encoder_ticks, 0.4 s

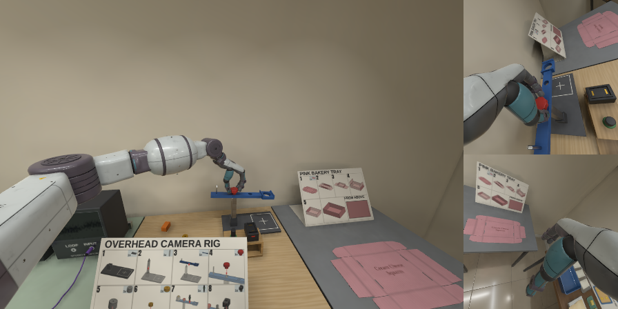R joints 34 94 15 101 91 -75 13, 619 -607 1246, 0 0 -100, 100 0 0, 119, tips 21 -13 152, 30 130 154, 6 130 155. L joints 120 54 -92 82 97 -55 -9, 863 319 1052, -2 1 -100, -82 58 2, 37, tips 22 -28 153, 29 -85 155, 5 -85 154. Torso joints 449. Base. Head 25 17. Camera 216 39 1451, 87 40 -30, 42 -91 0
2440,3122,2214,3200,3085,1191,2193,119,21,-13,152,30,130,154,6,130,155,3408,2662,1001,2983,3150,1417,1950,37,22,-28,153,29,-85,155,5,-85,154,449,0,0,2048,2327,2245

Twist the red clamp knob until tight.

2441,3123,2215,3200,3086,1190,2193,119,21,-13,152,30,130,154,6,130,155,3488,2659,892,3087,2863,1388,2532,46,21,-25,153,29,-91,155,5,-90,155,448,0,0,2048,2327,2245
